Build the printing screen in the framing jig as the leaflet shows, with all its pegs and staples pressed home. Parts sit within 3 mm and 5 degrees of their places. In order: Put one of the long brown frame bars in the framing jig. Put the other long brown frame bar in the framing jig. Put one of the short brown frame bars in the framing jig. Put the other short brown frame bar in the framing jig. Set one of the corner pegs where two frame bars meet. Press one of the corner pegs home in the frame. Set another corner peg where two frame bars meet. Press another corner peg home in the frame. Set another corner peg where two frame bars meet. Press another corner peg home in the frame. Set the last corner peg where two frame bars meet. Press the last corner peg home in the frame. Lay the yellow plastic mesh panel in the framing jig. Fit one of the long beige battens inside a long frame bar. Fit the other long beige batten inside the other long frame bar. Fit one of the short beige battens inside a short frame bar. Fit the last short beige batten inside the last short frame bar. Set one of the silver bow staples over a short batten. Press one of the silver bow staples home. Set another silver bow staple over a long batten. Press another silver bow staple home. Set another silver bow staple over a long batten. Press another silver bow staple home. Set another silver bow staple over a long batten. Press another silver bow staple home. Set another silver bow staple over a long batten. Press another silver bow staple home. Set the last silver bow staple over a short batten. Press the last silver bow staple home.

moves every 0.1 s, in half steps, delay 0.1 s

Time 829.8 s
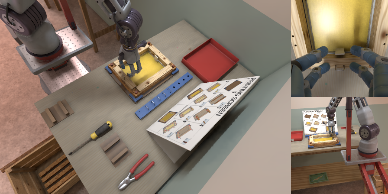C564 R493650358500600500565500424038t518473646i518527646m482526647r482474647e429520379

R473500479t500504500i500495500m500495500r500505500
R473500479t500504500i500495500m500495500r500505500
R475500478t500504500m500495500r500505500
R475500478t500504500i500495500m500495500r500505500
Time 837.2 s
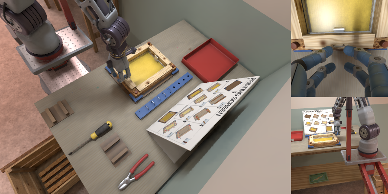C564 R482650350500600500565500424028t518477647i518521647m482522647r482479647e424518376

R500500500i500502500
hold
hold
R511500488
R521500473
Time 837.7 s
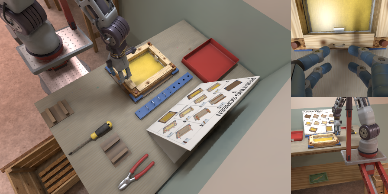C564 R483650350500600500565500424032t518475647i518524647m482525647r482476646e425518375

R534502457
R542502445
R551504437
R557502430
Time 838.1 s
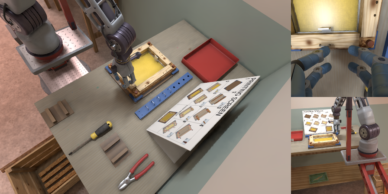C564 R490650340500600500565500424032t518475647i518524647m482525647r482476646e431522369

R560502425
R560502425
R557502430
R551506437
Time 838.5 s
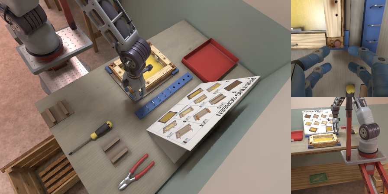C564 R503651325500600501565501424032t518475647i518524647m482525647r482476646e439531361

R545516449
R538526459
R527532469
R518532478
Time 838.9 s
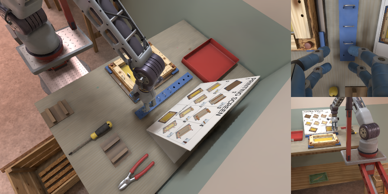C564 R512654314500600501565501424032t518475647i518524647m482525647r482476646e446539355

R510528489
R505522496
R500512500
hold
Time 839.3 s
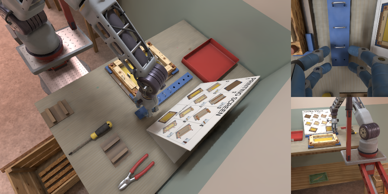C564 R513660312500600500565500424032t518475647i518524647m482525647r482476646e448542353

hold
hold
R500508500
R500514500
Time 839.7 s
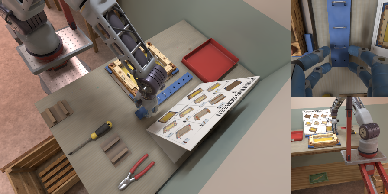C564 R513660312500600500565500424032t518475647i518524647m482525647r482476646e449542353

R499518497
R501518498
R501518498
R502514501
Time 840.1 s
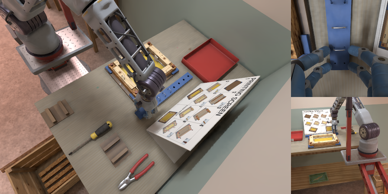C564 R513664312500600500565500424032t518475647i518524647m482525647r482476646e450544352

hold
hold
hold
Rt500504500i500496500m500496500r500503500
Rt500505500i500494500m500495500r500505500
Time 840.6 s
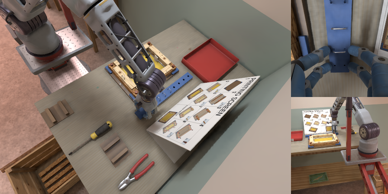C564 R514665312500600500565500424032t518476647i518524647m482524647r482476646e450545352

Rt500505500m500494500
Rt500501500i500498500m500498500r500501500
Rt500505499i500493498m500493498r500506499
Rt500506498i500490497m500492497r500508498
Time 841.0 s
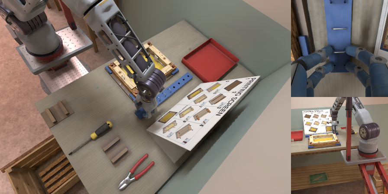C564 R514665312500600500565500424023t518480647i518519647m482519647r482480646e450545352

Rt500506498i500491497
Rt500507498i500491497m500495499r500505498
Rt500505499i500494498m500500501r500501500
Rt500504499r500498501
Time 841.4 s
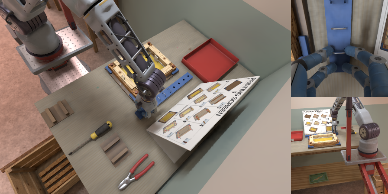C564 R514665312500600500565500424020t518482646i518517647m482511644r482488644e450545352

Rt500503499i500495499m500503501r500497501
Ri500496499r500497501
Rt500502499i500497499m500503501r500497501
hold
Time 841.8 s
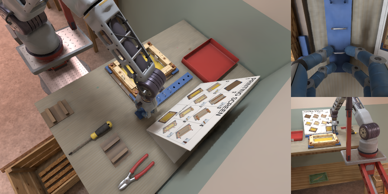C564 R514665312500600500565500424021t518481647i518518647m482514646r482485646e450545352

Ri500497499m500502500r500498500
Ri500498499m500502500r500498500
hold
Rt500504499i500494498m500498499r500502499
Ri500493498m500497499r500503499
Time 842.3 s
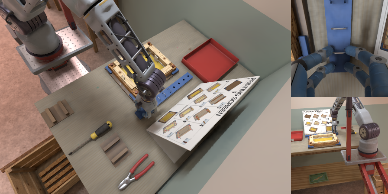C564 R514665312500600500565500424021t518481646i518518647m482516646r482483646e450545352

hold
Rt500504499
hold
R498498499
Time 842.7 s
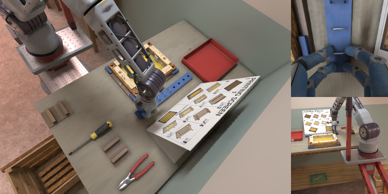C564 R514665312500600500565500424020t518482647i518518647m482514645r482485645e450545352

R499496497
R499494497i500495499
R500492500t500503499i500496499m500501501r500499501
R499492502i500497499m500502501
